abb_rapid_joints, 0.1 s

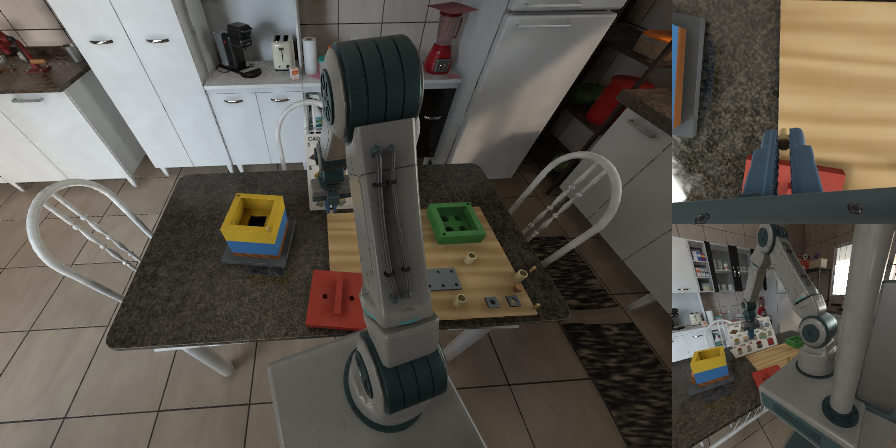R joints 2 28 -4 115 3 29 2, 540 -45 222, 13 -2 -99, -16 -99 0, 8. Torso joints 591. Base. Camera -4 125 838, 60 -21 -77, -33 -95 0
MoveAbsJ [1.7,27.9,-4.1,115.0,2.6,29.3,1.5], vmax, fine, tool0;
g_MoveTo 8.5;
Set_torso [591.2];
Set_base [0.0,0.0,0.0];

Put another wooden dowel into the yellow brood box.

MoveAbsJ [-4.5,31.0,-4.8,108.2,2.1,33.0,7.8], vmax, fine, tool0;
g_MoveTo 0.0;
